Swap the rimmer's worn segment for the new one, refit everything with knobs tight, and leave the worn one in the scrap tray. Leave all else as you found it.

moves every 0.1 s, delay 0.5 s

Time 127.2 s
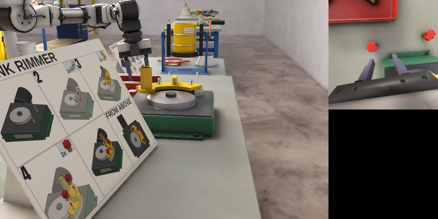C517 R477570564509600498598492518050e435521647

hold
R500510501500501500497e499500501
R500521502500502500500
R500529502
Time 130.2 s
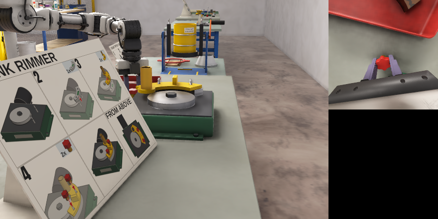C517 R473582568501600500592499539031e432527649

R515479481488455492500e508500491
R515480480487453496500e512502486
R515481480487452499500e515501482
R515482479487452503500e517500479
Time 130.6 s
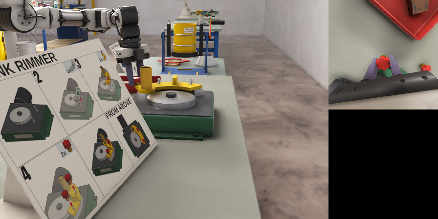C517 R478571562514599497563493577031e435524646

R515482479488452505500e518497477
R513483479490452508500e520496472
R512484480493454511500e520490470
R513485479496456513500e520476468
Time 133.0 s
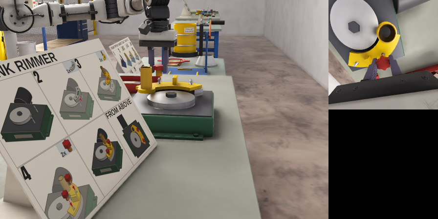C517 R496558534500600500403500524031e455512614

R500506500
R500506500
R500504500
hold
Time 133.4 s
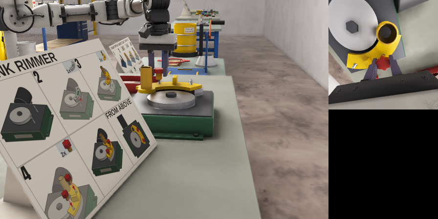C517 R496560534500600500403500524031e455514614

hold
R500501501500524500500e500499500
R500502501500548500500
R500502501500561500500e500502501
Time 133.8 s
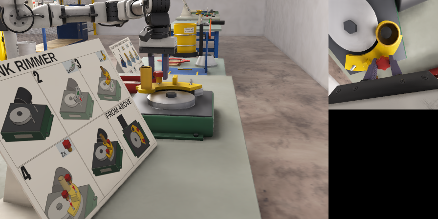C517 R496562534500600500403500524032e455515614

R500502501500562500500
R500502501500563500500
R500502501501562499500
R500502501501562499500
R500502501500562500500
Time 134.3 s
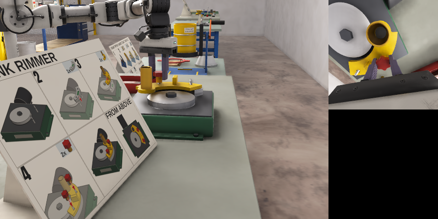C517 R496562534500600500421500562031e455515614

R500502501501562500500
R501502501501562499500
R501502501500562499500
R501502501501562499500e500490502
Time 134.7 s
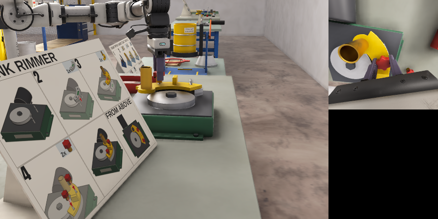C517 R496562535500600500497500600032e455517614

R501502500501562499500
R501502500501562499500
R501502500501562499500
R501502500500563499500
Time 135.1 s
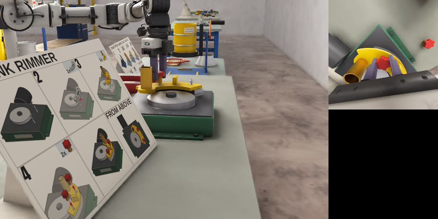C517 R496562535500600500575500566031e455519614

R500502500500563499500e500496502
R500502500500562499500
R500502500500562499500
R500502500500562499500
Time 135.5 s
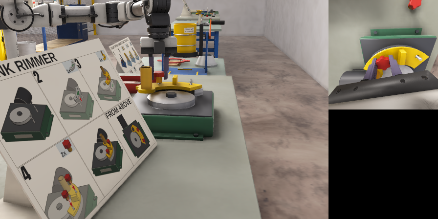C517 R496562535500600500599500485031e455517614

R500502500500562499500
R500502500500562499500
R500502500500562499500e500495502
R499502500500558499514
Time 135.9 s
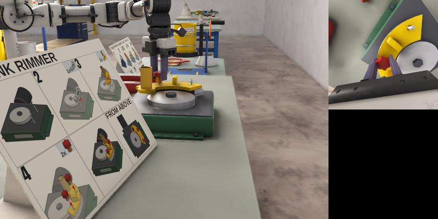C517 R496563535500600500552500415031e455517614

R500502500500538499500
R500502500500516499500
R500501500
R500499500500496500500
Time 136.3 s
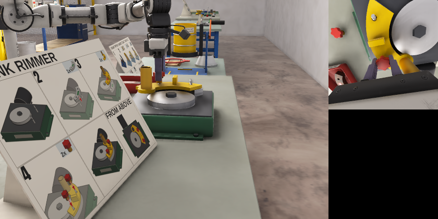C517 R496563535500600500468500405031e455517614

R500499500499475500500
R499499500499453500500
R499499501500441500500
R500500500500439500500
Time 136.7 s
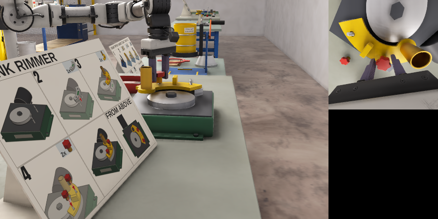C517 R496563535500600500430501429045e455517614

R500500500500438500500
R500500500500438500500
R500500500500438500500
R500501500500438500500
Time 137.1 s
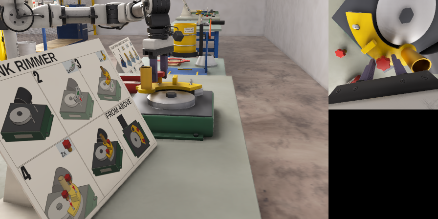C517 R496563535500600500466500406045e455518614

R500500500499438500500
R500500500499438500500
R500500500500438500500
R500500500500438500500
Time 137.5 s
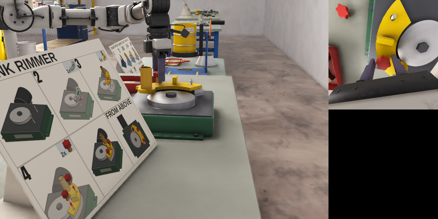C517 R496563535500600500550500413045e455521613

R500500499500438500500
R500500500500438500500
R500500500499438500500
R500500500499438500500e500454511
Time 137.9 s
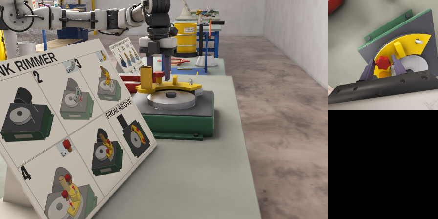C517 R496563535501600500599499483045e455525613

R500500500499438500500
R501498503500437500500
R499501500499437501500
R501501500499438501500
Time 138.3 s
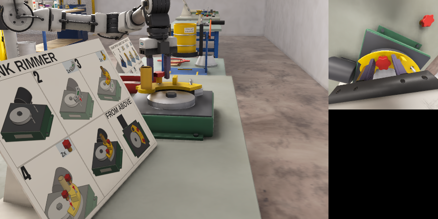C517 R496563535501600500576499565045e455529611

R500500500499438500500
R500499500500438500500
R500500500500438500500
R500501500500442500460
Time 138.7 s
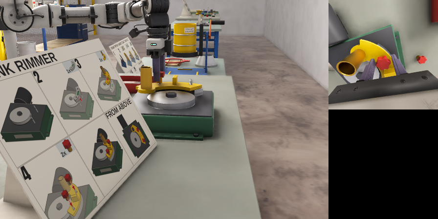C517 R496563535501600500500500600045e455518614

R500500500499462500460
R500499500499485500460
hold
Re500466504
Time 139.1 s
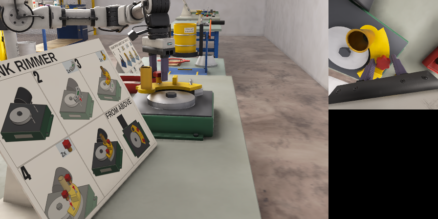C517 R496563535501600500423500564045e455521613

R500501500501500500467
hold
hold
R500501500500524500500
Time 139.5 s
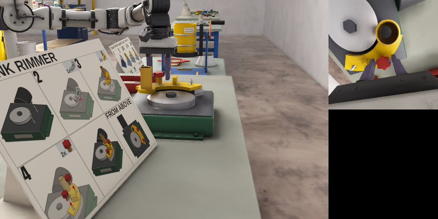C517 R496563535501600500403501525033e455523613

R500501500500549500500
R500501500501561500500
R500501500501562500500
R499501500501562500500
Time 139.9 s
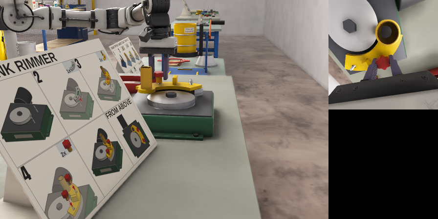C517 R496563535501600500403501525032e455523613

R499501500501562500500
R499501500501562500500
R499501500501562500500
R499501501501562499500
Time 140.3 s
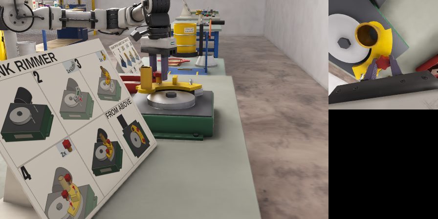C517 R496563535501600500437501578032e455523613

R499501501501562499500
R499501501501562499500
R500501501501562499500
R500501501501562499500
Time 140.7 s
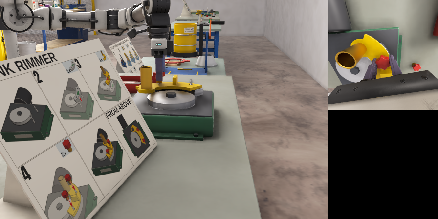C517 R496563535500600499519501598032e455524613

R500501501501562499500
R500501501501562499500
R500501501501562498500
R500501501500562499500
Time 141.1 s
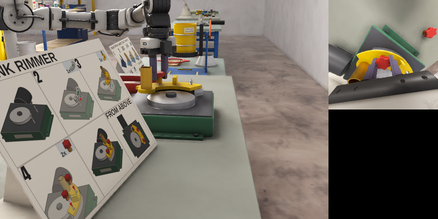C517 R496563534500600499588501548032e455524613

R500501501500562499500
R500501501500562499500
R500501501500562500500
R501501501500562500500
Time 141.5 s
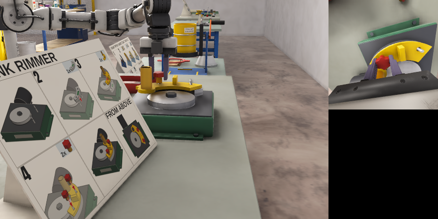C517 R496563535499600500593501464032e455524613

R501501500500562499500
R501501500500562499500
R501501500500558500514
R500501500500538500500
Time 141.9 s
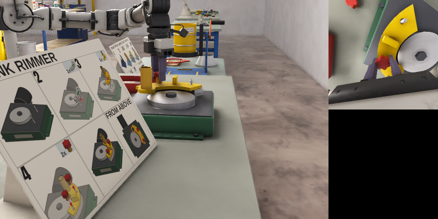C517 R496563535500600500532500405032e455524613

R500501500500516499500
Re500465506
Re500465505
hold
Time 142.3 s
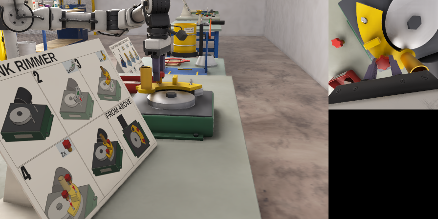C517 R496563535500600500449500414032e455525613

R501499500500496500500
R501499500500476500500
R500500500500453500500
R499501500500440500500
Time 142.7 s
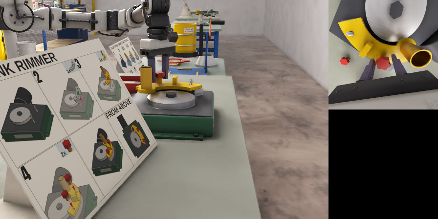C517 R496563535501600500430500429046e455525613

R500501500499438500500
R500500500499438500500
R500499500499438500500
R500500500500438501500
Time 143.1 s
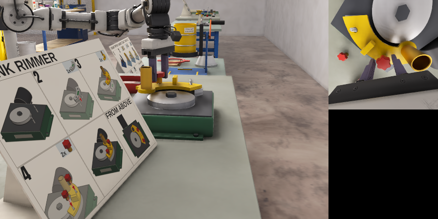C517 R496563535501600500456500410046e455526613

R500500500500438501500e501453510
R500501500500438500500
R501498503500437500500
R499501499499438500500
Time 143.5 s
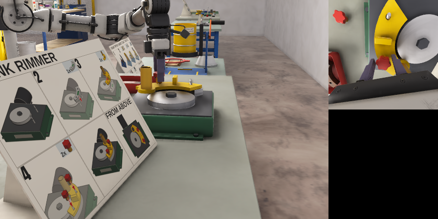C517 R496563535501600500541499409046e455530611

R501501500500438500500
R500500500500438500500
R500499501499438500500
R500500500499438500500
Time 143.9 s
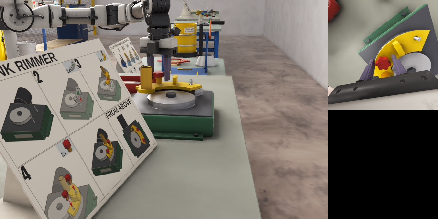C517 R496563535501600500596499472046e455520614

R500501500499438500500
R500500500500438501500
R500499500500438500500
R500500500500438500500
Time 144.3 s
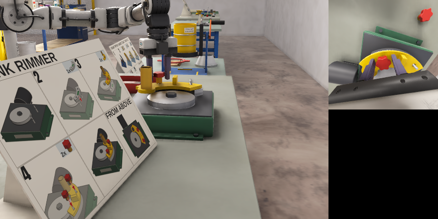C517 R496563535501600500576499565046e455523613

R500501500499439500500
R500500500499438500500e500454510
R500500500500438500500
R501498503500437500500
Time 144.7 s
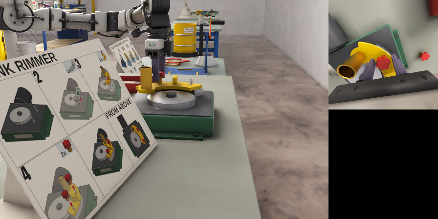C517 R496563535500600500510500599046e455527612

R499501499498442501460
R501501500499462500460
R500500501500485500460
hold
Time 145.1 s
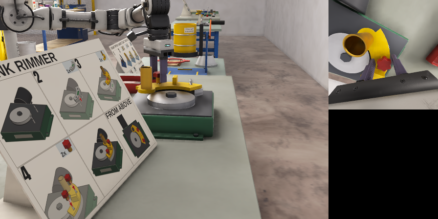C517 R496563535501600501431500572046e455516614

R500500500500500500467
hold
hold
hold
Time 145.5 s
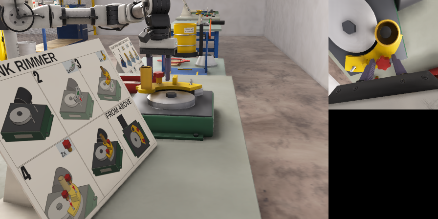C517 R496563535501600500403501525033e455519614

R500500500500524500500
R500500500501549500500
R500500500501561500500
R500500500500562500500
R500500500501562500500
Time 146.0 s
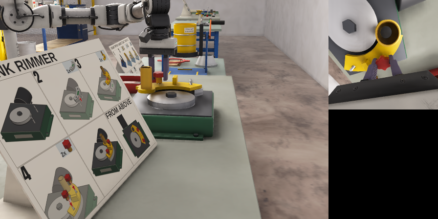C517 R496563535500600500403500525032e455519614

R500500500501562500500
R500500500501562500500
R500500500501562499500
R500500501501562499500
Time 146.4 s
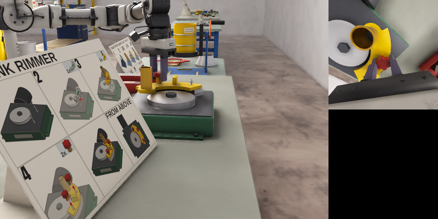C517 R496563535500600500446500584032e455520614

R500500501501562499500
R500500500501562499500
R500500500501562499500
R500500500500562499500
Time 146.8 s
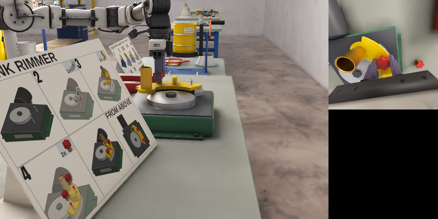C517 R496563535500600500530500595032e455521614

R500500500500562499500
R500500500500562499500
R500500500500562499500
R500500500500562499500
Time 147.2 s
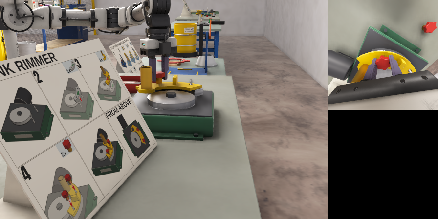C517 R496563535500600500592500538032e455522613

R500500500500562499500
R500500500500562499500
R500500500500562499500
R500500500500562500500
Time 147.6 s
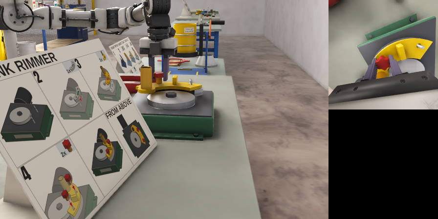C517 R496563535500600500589500454032e455523613

R500500500500562500500
R500500500500562500500
R500500500500558500514
R500500500500538500500
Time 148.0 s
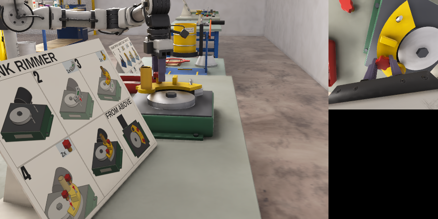C517 R496563535500600500522500402032e455523613

R500500500500516499500
Re500471505
hold
hold
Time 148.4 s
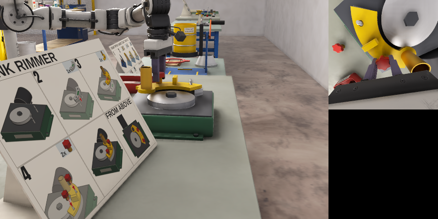C517 R496563535500600500441500419032e455524613

R499500500500496501500
R500500500500476501500
R500500500500453500500
R500500500500441500500e500498501
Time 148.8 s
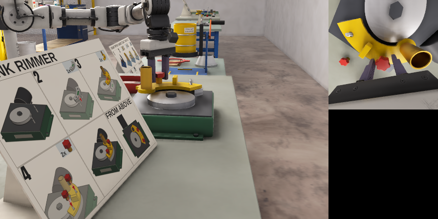C517 R496563535501600500430501429046e455516614

R500500500500438500500
R501500500500438500500
R500500500500438500500
R500500500499438500500
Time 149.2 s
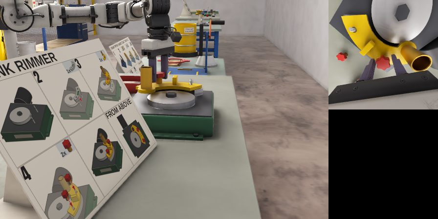C517 R496563535500600500456500410046e455517614

R500500500499438500500
R500500501500438500500
R500500500500438500500
R500500500500438500500
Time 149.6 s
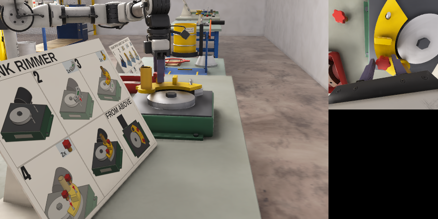C517 R496563535500600500550500413046e455518614

R500500500500438500500
R500500500500438500500
R500500499500438500500
R500500500500438500500
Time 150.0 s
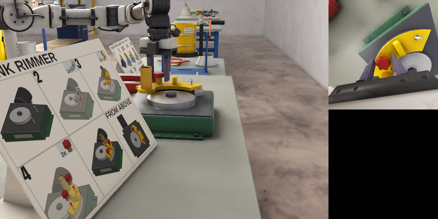C517 R496563535501600500596499472046e455521614

R500500500499438500500
R500500500499438500500
R500500500499438500500
R500500500500438500500
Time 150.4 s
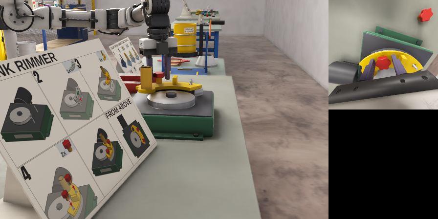C517 R496563535501600500583499556046e455524613

R500501500500438501500
R500500500499438500500
R500500500499438500500e501445514
R500500500500439500500
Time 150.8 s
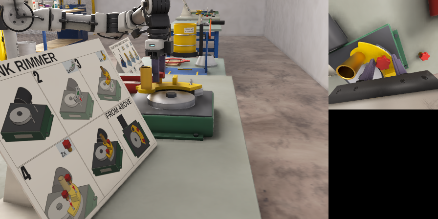C517 R496563535501600500510500599046e455529612

R501498504500438501460
R499499501499459501460
R500501500499484500460
R500501500500497500460
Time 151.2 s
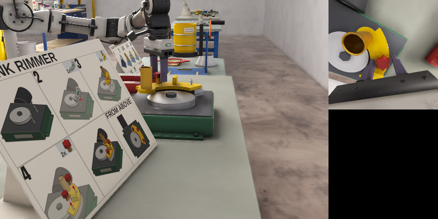C517 R496564534501600500433501574046e455528612

R500500500500500500467
hold
hold
hold
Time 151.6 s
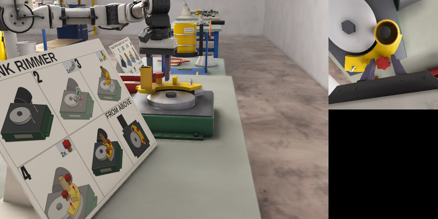C517 R496563535500600500403500525032e455519614

R500500500500525500500
R500500500500549500500
R500500500500561500500
R500500500501562500500
R500500500501562499500
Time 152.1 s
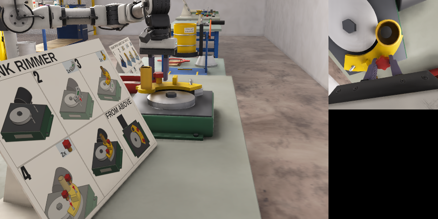C517 R496563535500600500403500524032e455519614

R500500500501562499500
R500500500501562499500
R500500500501562499500
R500500501501562499500
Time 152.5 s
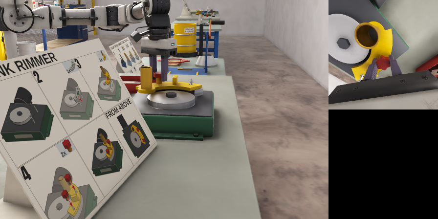C517 R496563535500600500437500578032e455520614

R500500501501562499500
R500500501501562499500
R500500500501562499500e500476505
R500500500500562499500
